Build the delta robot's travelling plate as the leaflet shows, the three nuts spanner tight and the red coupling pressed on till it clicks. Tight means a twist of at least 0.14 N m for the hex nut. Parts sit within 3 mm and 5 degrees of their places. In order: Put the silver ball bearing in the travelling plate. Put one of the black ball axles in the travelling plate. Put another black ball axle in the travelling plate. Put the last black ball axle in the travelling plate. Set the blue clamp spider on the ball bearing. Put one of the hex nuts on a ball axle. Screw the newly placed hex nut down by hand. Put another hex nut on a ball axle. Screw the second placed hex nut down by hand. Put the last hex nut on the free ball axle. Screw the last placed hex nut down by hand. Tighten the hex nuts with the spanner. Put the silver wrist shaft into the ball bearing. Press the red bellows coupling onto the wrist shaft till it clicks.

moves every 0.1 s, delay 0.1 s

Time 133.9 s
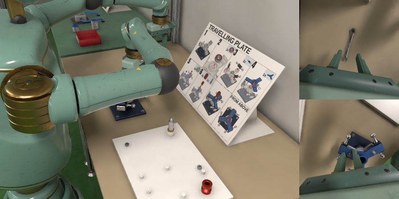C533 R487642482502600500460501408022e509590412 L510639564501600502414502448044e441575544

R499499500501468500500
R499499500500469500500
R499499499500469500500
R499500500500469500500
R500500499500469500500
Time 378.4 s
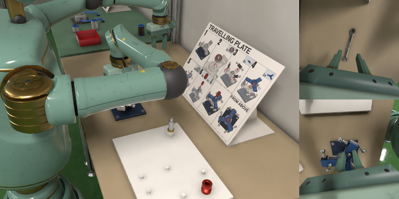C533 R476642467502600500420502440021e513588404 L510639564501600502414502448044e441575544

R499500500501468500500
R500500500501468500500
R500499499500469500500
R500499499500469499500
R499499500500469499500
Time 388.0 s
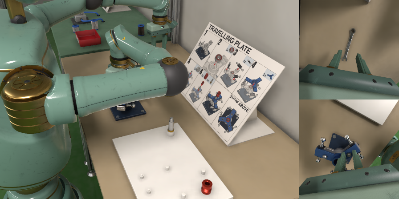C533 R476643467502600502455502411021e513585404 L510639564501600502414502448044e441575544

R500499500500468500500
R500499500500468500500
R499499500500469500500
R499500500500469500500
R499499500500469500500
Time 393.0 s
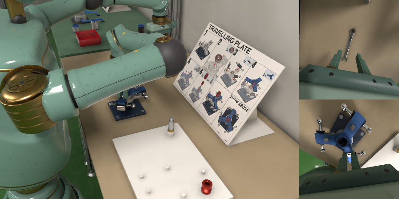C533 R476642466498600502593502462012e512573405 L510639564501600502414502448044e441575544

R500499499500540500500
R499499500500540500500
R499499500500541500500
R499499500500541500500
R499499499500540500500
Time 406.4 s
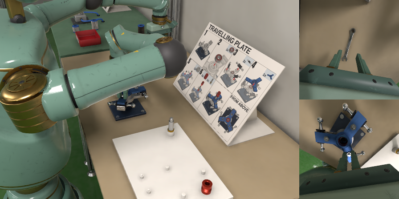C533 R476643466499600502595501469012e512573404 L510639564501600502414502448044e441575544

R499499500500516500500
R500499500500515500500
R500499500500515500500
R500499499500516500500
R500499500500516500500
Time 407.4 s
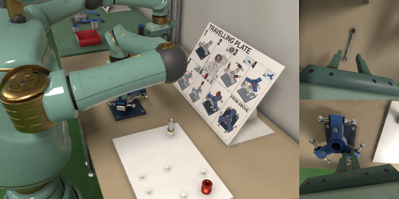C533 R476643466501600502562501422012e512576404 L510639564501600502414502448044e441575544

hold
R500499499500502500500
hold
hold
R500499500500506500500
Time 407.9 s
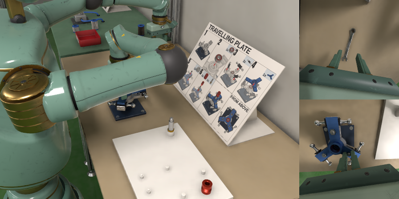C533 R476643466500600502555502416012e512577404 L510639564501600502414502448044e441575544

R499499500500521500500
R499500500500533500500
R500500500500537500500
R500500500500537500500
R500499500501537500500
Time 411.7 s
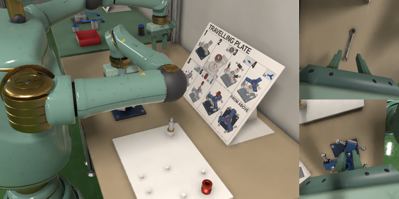C533 R476643467502600500411502455021e513590404 L510639564501600502414502448044e441575544

R499499499500469500500
R499499499500469499500
R500499500500469499500
R500500500500468500500
R500499500500468500500
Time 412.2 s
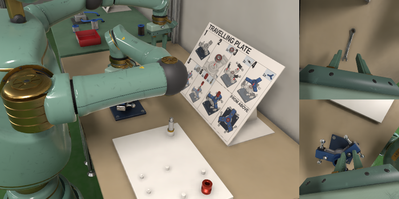C533 R476643467502600501450502414021e513585404 L510639564501600502414502448044e441575544

R499499500500474500500
R499499500500486500500
hold
hold
hold
hold
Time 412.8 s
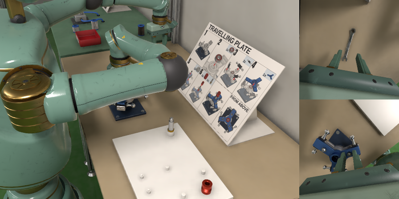C533 R476642467502600502478502403021e513582404 L510639564501600502414502448044e441575544

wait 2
R500500499500500500495
hold
R499500500500500500495
hold
R499499500500500500496
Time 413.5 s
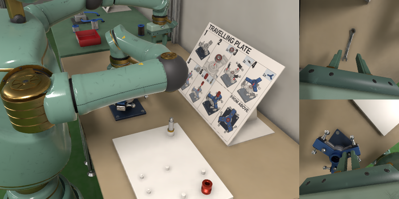C533 R476643467502600502477502403013e513582404 L510639564501600502414502448044e441575544

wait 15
R500499500500501500500
R500499500500505500500
R500499500500510500500
R499500500500511500500
R499500500500496500500
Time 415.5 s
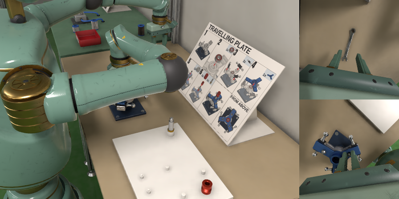C533 R476643467502600501469502405012e513583404 L510639564501600502414502448044e441575544

hold
hold
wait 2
R500500500500500500515
R500500500500500500509
hold
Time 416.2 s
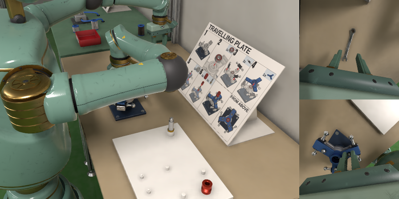C533 R476643467502600501474501403018e513583404 L510639564501600502414502448044e441575544

hold
hold
R499499499
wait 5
R500492500500499500500 L500500500
R500483500500498500500 L500501500500500500503
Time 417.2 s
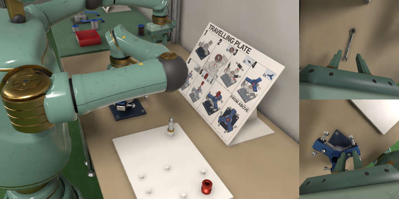C533 R476643467502600501474501403021e513583404 L510639564501600502414502448044e441575544

R501476499500497500500 L500503499
R502475496500495500504 L500504499500501500500
R506480490500490500500 L500505499500501500495
R510488485500485500500 L500505499500501500494
R512495482500483500500 L500505498
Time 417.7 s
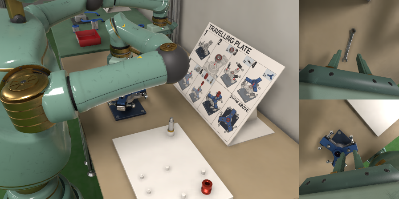C533 R477632465502600501483502401025e513575401 L510641564501600501414502449047e442576543

R513497482500483500500 L500505499
R514498481500483500500 L500506499
R514498481500482500505 L500505499501501500500
R514498481500482500500 L500505499
R514497480500483500500 L500505499500501499497
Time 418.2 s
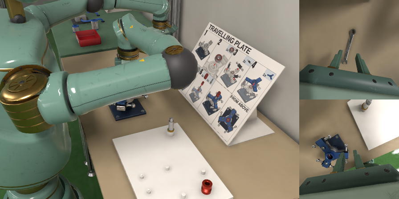C533 R485630454501600503518502402030e516572387 L511644563501600502413502450041e442578543

R514497480499483500500 L500506499
R513497481499483500500 L500505500500501500500
R514498481500482500500 L500505500
R514498481500482500505 L500505499
R514498481500483499500 L500505499
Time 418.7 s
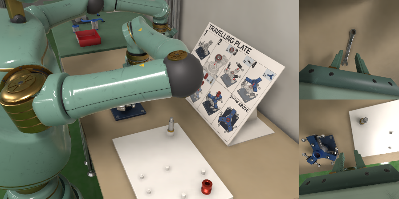C533 R492629445500600502546502411030e517570376 L511647563501600502413502451038e442579543

R514498480500483499500 L500506499500501500496
R513499480500483500500 L500506499
R513499481500483500500 L499505499
R513500481499482500500 L499505500
R513501480499482500500 L499505501500501500500
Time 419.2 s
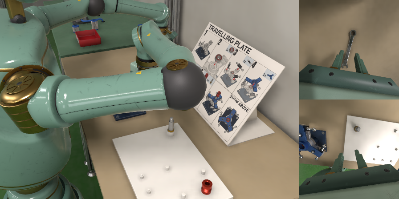C533 R500629434500600503571502430035e516568364 L511651563501600502412502452034e443581543

R513501480500483500500 L500505500
R513501480500483500500 L500505499501500500503
R512501480500482500500 L500506499
R512501480500482500504 L500506500
R512501481500483499500 L500505500
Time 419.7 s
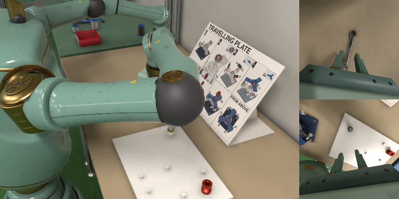C533 R507630424498600502590502457035e513568352 L511654563501600503412502453034e443583543

R513501481499483499500 L499505500500501499503
R513501480499483500500 L499505500500501499495
R513501480500483500500 L499505500500500500494
R512501481500483500500 L500505499
R511501483500485500503 L500505499
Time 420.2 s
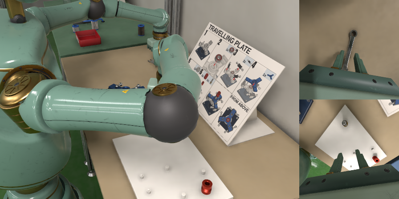C533 R515630413498600502599502487039e509568342 L511657563502600503412503453031e443585543

R509500486500487500500 L500504500
R507500488500489500496 L499503501
R505500491499492499500 L500502500
R504500494499495499500 L500501500
R502500497500497500500
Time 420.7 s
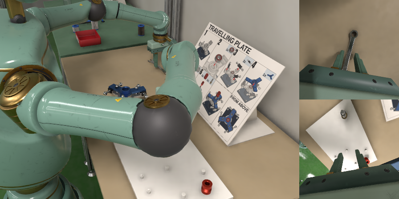C533 R519631406498600501599502510038e506569336 L511659563501600503412502453031e444586542

L499500500
hold
hold
hold
hold
L500500500500500500496
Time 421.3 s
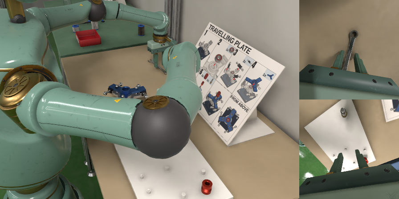C533 R520631405498600501599502513038e506569335 L511659563501600503412502453031e444586542

L500502500
L499504499
L499504499
L499503500
L500502500
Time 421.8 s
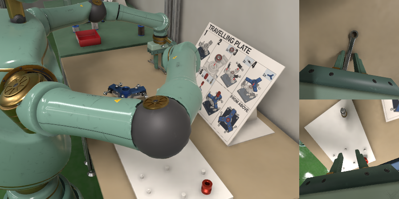C533 R520631405498600501599502513038e506569335 L511661563501600503412502453027e444587542

L500502499
L500501499
hold
L500500500
L500501500
L499501500
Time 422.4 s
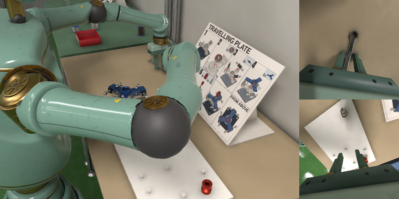C533 R520631405498600501599502513038e506569335 L511662563501600503412502453027e444588542

L499501500
hold
hold
L500501500
L500502500
L499499500
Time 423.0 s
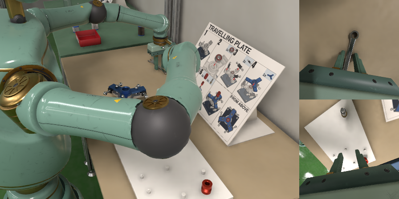C533 R520631405498600501599502513038e506569335 L511663563501600503412502453027e445588541

hold
hold
hold
hold
L500500500
L500500500500500500473
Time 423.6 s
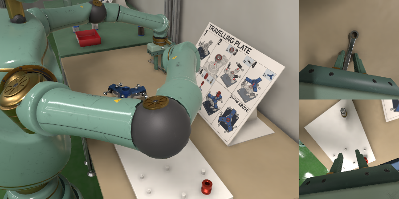C533 R520631405498600501599502513038e506569335 L511663563501600503412502453027e444588542

hold
L500499500
hold
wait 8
L499493500
L499485499
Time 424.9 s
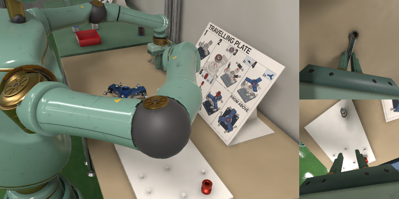C533 R520631405498600501599502513038e506569335 L511662563501600503412502453012e444588542

L498476497
L496471494499501500500
L492469488499503500500
L488469482500505500500
L485469479500506500500
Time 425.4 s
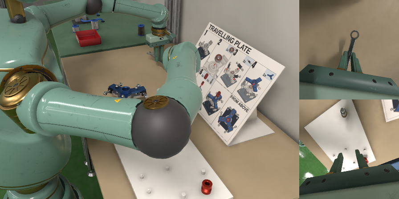C533 R520631406498600501599502513038e506569335 L509649559502600502410503456012e440580545

L484471477499506500500
L482474475499506501500
L481479474500507501500e484480506
L480486471500508501500
L478492468499508501500
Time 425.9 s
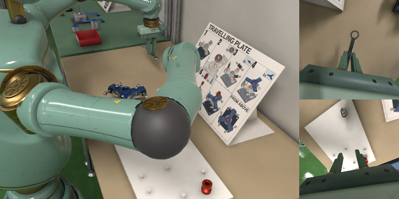C533 R520631405498600501599502513038e506569335 L500636546503600503406503467012e430569551

L478495467499508501500
L477497466499508501500
L477499465500509501500
L478499465500509500500
L477500465499508500500
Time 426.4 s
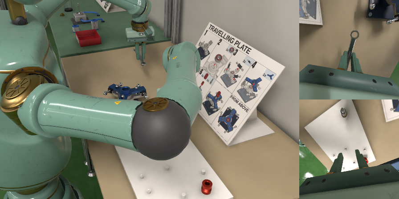C533 R520631405498600501599502513038e506570335 L489634529502600502402503482012e423564553

L477500466499508500500
L477500466500509501500
L477500466500509501500
L478501467500508501500
L480504471499507501500
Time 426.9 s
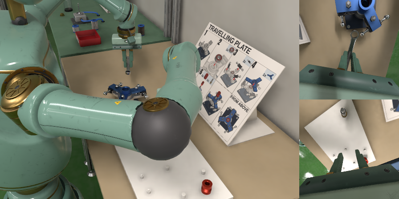C533 R520631405498600501599502513038e506570335 L477634511503600502400503497012e421561553

L484505476499505500500
L487506480499504500500
L490506485500503500500
L493505490
L496502495
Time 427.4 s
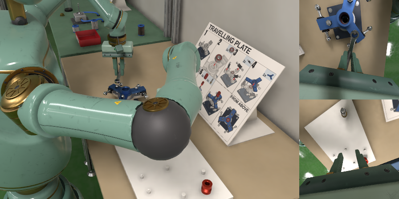C533 R520631405498600501599502513038e506570335 L470638500503600501400503505012e424560551

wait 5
L500500500
hold
hold
hold
L500501499
L500503500
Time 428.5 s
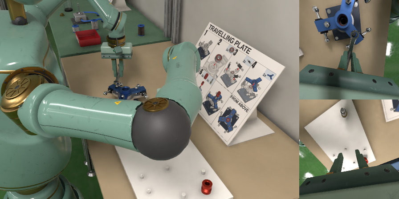C533 R520631405498600501599502513038e506570335 L470638499503600501400503505012e424560551

L500504500
L500504500
L499503500
L499502500
hold
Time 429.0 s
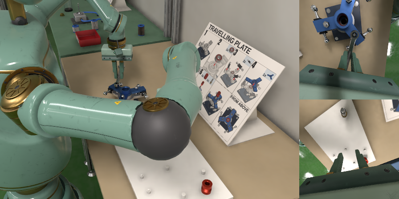C533 R520631405498600501599502513038e506570335 L470640499503600501400503505012e425561551

hold
hold
L500500500
hold
L500500500
L500500500
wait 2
L499500500
hold
L499501500
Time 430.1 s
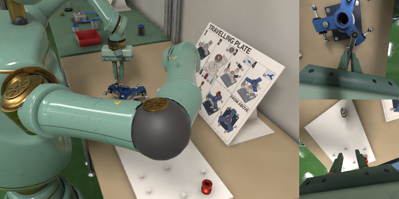C533 R520631405498600501599502513038e506570335 L470641500503600501400503505012e425562551

hold
hold
L500500499
L500501499
L500499500
hold
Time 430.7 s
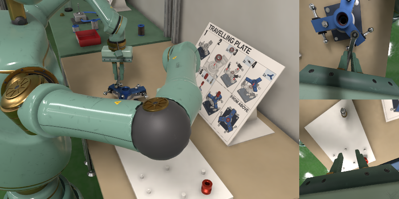C533 R520631406498600501599502513038e506570335 L470642500503600501400503505012e426562551

hold
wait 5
L500500499
L500501499
L500501500500500500500
hold
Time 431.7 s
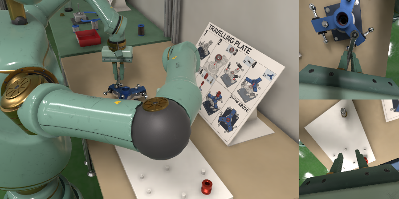C533 R520631406498600501599502513038e506570335 L470642500503600501400502505012e426562551

L499500500
L499501499
hold
hold
L500500500
L500501500
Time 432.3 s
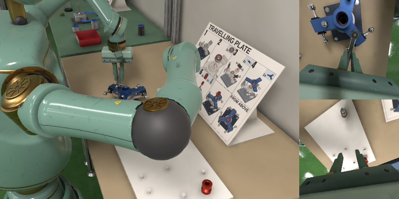C533 R520631405498600501599502513038e506570335 L470642500502600501400502505012e426563551

hold
hold
hold
L500500500500501500500
hold
L501500500500502500500
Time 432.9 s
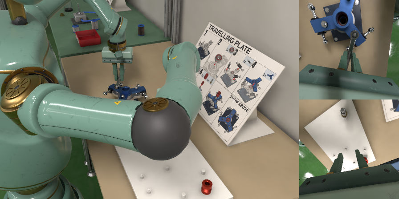C533 R520631405498600501599502513038e506570335 L471643500502600500400502506012e426563551

hold
L500500499501501500500
L500500499501501500500
L500500499500502500500
L500500499500502500500
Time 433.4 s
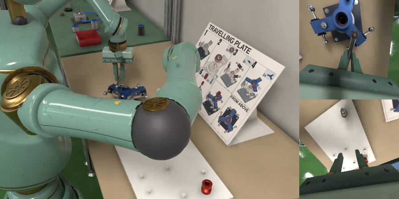C533 R520631406498600501599502513038e506570335 L471642499502600501400502509012e426563551

L501500500500502500500
hold
L500500500501501500500
L501500499501502500500
hold
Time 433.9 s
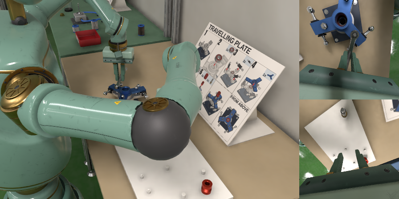C533 R520631405498600501599502513038e506570335 L471642499502600500401502511012e426564551

L501500499500502500500
hold
L501500500500502500500
hold
L501500499500502500500
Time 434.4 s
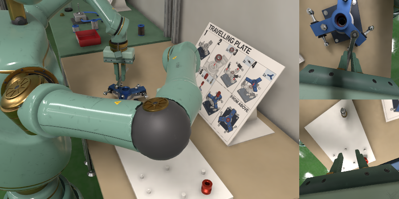C533 R520631405498600501599502513038e506570335 L472643499502600500401502515012e427564551

hold
L501499499501502500500
hold
hold
hold
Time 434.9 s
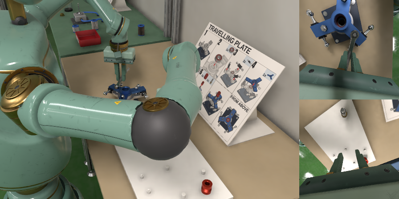C533 R520631406498600501599502513038e506570335 L472642499502600501402502517012e427564550

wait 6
L500500500500501500500
L501500499500502500500
L501500499500502500500
L501500499500502500500
L501500499500502500500
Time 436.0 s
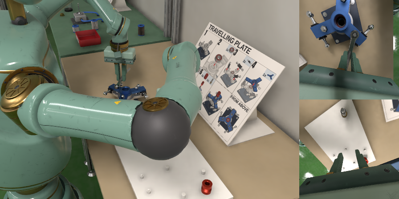C533 R520631406498600501599502513038e506570335 L473642499502600501402502520012e428564550

L501500499500502500500
hold
L501500499500502500500
hold
L500500499500502500500
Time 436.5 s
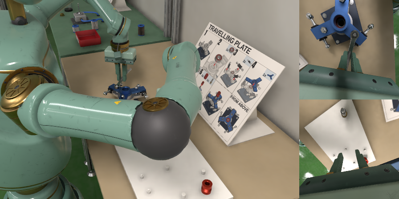C533 R520631406498600501599502513038e506570335 L473643499502600500403502523012e428564550

hold
L500500499500502500500
L500500499500502500500
L500500499500502500500
L501500499500502500500
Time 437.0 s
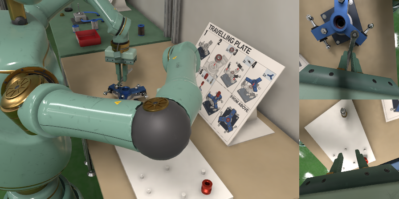C533 R520631406498600501599502513038e506570335 L474643499503600500403502526012e428565550

L501500499500502500500
L501500499500502500500
L501500499500502500500
L501500499500502500500
L501500499500502500500
